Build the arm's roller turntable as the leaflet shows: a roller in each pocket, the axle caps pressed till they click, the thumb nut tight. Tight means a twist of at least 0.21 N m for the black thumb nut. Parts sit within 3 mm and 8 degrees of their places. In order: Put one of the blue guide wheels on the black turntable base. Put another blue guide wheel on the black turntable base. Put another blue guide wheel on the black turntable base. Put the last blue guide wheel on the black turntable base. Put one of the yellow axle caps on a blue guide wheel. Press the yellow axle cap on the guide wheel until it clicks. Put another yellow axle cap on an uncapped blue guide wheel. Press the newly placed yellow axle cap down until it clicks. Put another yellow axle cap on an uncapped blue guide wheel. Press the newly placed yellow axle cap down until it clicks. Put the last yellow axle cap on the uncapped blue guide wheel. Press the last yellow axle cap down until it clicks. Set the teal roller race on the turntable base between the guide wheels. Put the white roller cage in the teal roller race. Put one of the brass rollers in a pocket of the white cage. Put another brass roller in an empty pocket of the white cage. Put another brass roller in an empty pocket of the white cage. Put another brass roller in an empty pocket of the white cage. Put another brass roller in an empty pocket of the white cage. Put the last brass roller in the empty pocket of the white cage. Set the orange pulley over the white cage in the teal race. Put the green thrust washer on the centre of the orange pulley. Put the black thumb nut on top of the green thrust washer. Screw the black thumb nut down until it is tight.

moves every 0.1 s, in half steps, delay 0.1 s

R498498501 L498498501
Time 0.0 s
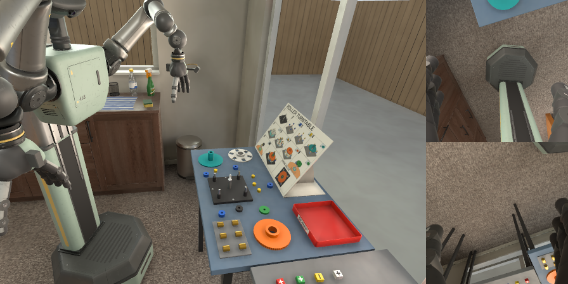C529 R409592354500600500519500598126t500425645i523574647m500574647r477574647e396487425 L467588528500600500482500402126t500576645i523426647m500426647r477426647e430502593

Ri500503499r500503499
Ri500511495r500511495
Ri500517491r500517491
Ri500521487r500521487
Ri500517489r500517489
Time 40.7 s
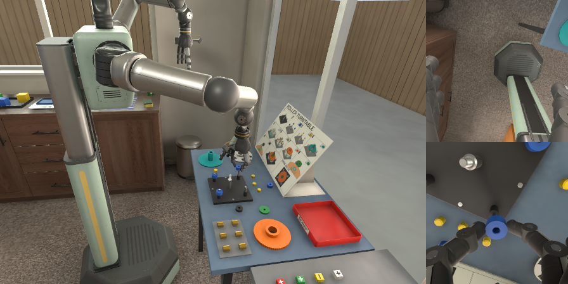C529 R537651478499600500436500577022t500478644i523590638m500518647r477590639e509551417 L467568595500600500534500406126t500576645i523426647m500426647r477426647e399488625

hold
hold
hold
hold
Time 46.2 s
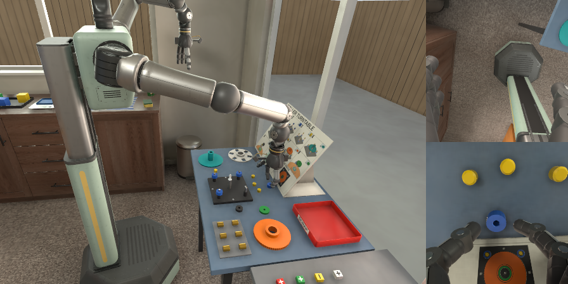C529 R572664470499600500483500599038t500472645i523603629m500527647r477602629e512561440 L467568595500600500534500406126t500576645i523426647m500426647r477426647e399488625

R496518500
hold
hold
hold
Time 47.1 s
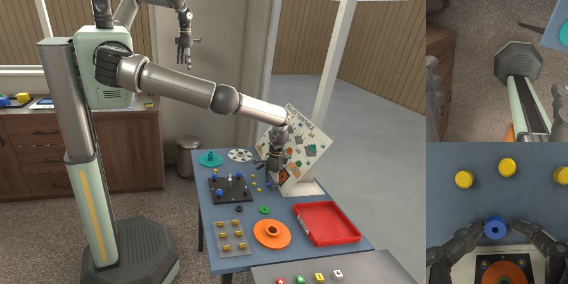C529 R571666471500600500483500599025t500478645i523603629m500521647r477602629e512563440 L467568595500600500534500406126t500576645i523426647m500426647r477426647e399488625

Rt500505498i500497503m500491497r500497503
Ri500494505r500495504
Rt500506498i500494505m500491497r500494505
R497494499t500504499i500494505m500495499r500494505
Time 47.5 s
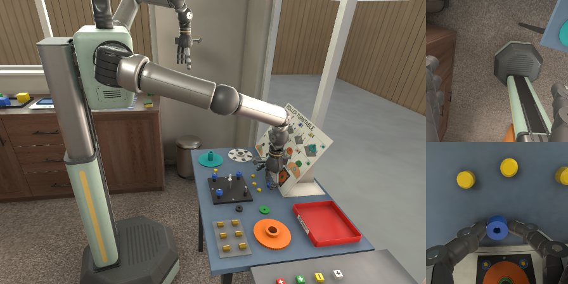C529 R571666470500600500483500599022t500479644i523598633m500519646r477598632e512563440 L467568595500600500534500406126t500576645i523426647m500426647r477426647e399488625

R495486498i500495504m500496499r500495504
R484470490500508500500i500497502r500494504
R467458478500516500500t500503500i500500499m500495499r500495504e495472434
R448454465502524499500i500501499r500497502e492470410
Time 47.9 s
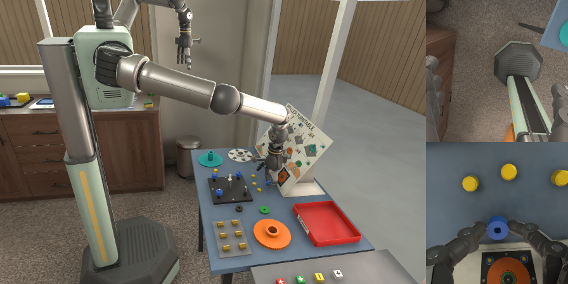C529 R568661468500600499489501599022t500480645i523593637m500519646r477592637e512559432 L467568595500600500534500406126t500576645i523426647m500426647r477426647e399488625

R433458457500532500500i500498501
R429462454500534500500
R429466454500534500500i500496503m500494498
R433468457500534500500t500505498i500496502m500493498r500499501
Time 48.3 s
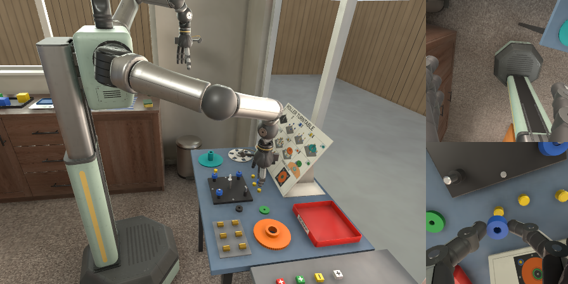C529 R553653459500600500514500599022t500479645i523592638m500519647r477590638e505555410 L467568595500600500534500406126t500576645i523426647m500426647r477426647e399488625

R435472458500534500500i500496503m500492498r500497502e469482435
R446488466501526502500t500506498i500495503m500491497r500495503e475478452
R463502478501518502500i500495503
R479506488t500504499m500492498r500496502
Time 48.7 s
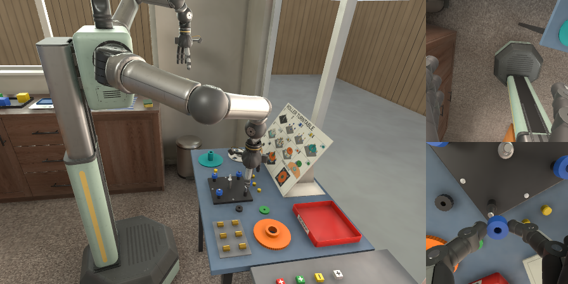C529 R542650451500600500533500594021t500480645i523586641m500519646r477586641e499552398 L467568595500600500534500406126t500576645i523426647m500426647r477426647e399488625

Rt500503499i500499500m500495499r500499500
Ri500503498r500502499
Ri500505497r500504498
Rt500504499m500492498r500504498
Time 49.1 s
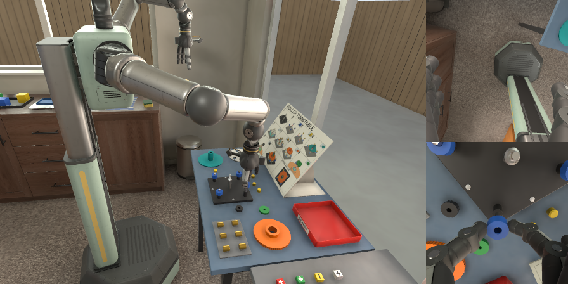C529 R541651451500600500534500594022t500480645i523587640m500520647r477587640e499552398 L467568595500600500534500406126t500576645i523426647m500426647r477426647e399488625

R498502501t500506498i500499501m500489496r500499501
R498506501t500507498i500494503r500495503
R498510501i500493504m500489496r500494503
R498510501i500493504
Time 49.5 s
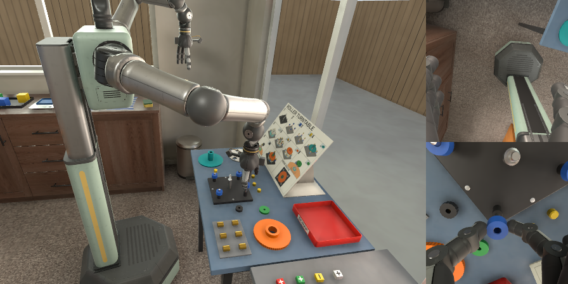C529 R541652451500600500534500594021t500480645i523584642m500519646r477585642e499553398 L467568595500600500534500406126t500576645i523426647m500426647r477426647e399488625

R498508501i500495503r500496502
R498508501i500496502r500495502
R497508499
R498508501
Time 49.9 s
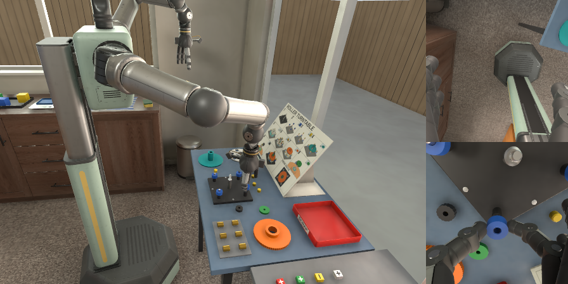C529 R541655451500600500534500594021t500480645i523579645m500519646r477579644e499554399 L467568595500600500534500406126t500576645i523426647m500426647r477426647e399488625

R498510501
R498510501
R497510499
R497508499
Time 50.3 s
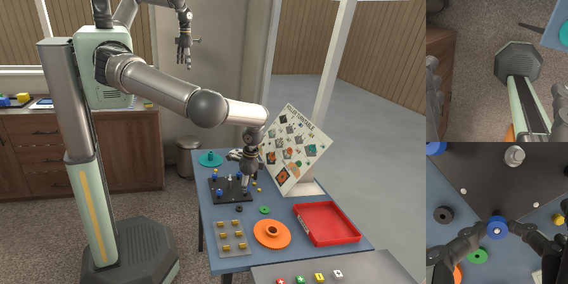C529 R541657451500600500534500594021t500480645i523578645m500518646r477578645e500555399 L467568595500600500534500406126t500576645i523426647m500426647r477426647e399488625

hold
hold
R498498501
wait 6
Rt500504499m500495499
Rt500501500m500499500
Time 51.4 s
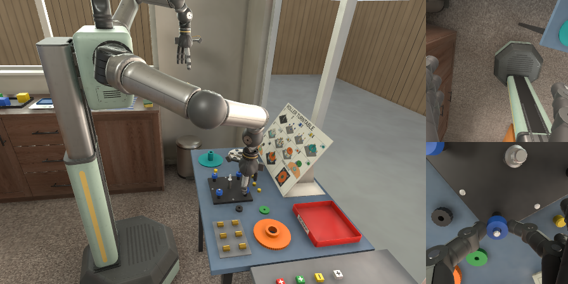C529 R541658451500600500534500594021t500480645i523578645m500519646r477578645e500555399 L467568595500600500534500406126t500576645i523426647m500426647r477426647e399488625

Rt500499500m500501500
hold
Rt500499500m500501500
R500494500500502500500t500499500m500501500
R504476503t500495500i500502499m500505500r500502499
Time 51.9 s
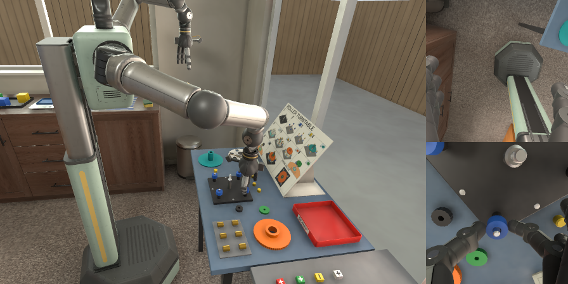C529 R541658451500600500534500594025t500478645i523578645m500520647r477578645e500555399 L467568595500600500534500406126t500576645i523426647m500426647r477426647e399488625

R514460506500504500500t500493500i500513493r500512494
R540468514500510500500t500494499i500516491r500514492
R564490522500514500500t500498500i500518488r500517490
R571508532500518500500i500512491r500514490
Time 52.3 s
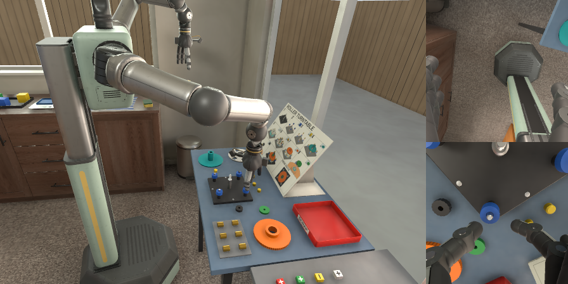C529 R548652453500600500540500592035t500472645i523591638m500525647r477589639e503554405 L467568595500600500534500406126t500576645i523426647m500426647r477426647e399488625

R563520539500518500500t500501500i500509493
R532528534499512498500r500505496e521514557
R502528523499508498500r500502498e512512534
R492516511i500501499
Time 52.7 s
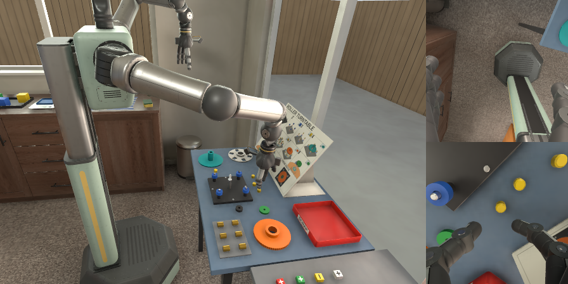C529 R559657461499600500549501587035t500473645i523602630m500525647r477598633e508557417 L468568595499600500534500406126t500576645i523426647m500426647r477426647e399488625

Rr500504496
Rr500504496
Rr500504496
R497500499t500502500m500498500r500505496
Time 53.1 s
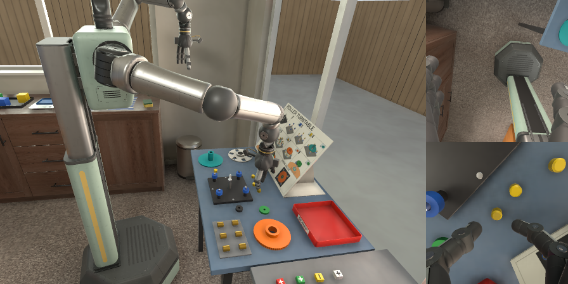C529 R558658462499600500550500586035t500473645i523601631m500525647r477598634e508557417 L467568595500600500534500406126t500576645i523426647m500426647r477426647e399488625

R496510500t500503500
R496520500t500505499i500501499m500493498r500504496
R496524500t500501500m500498500r500503497
R498524501t500501500m500499500
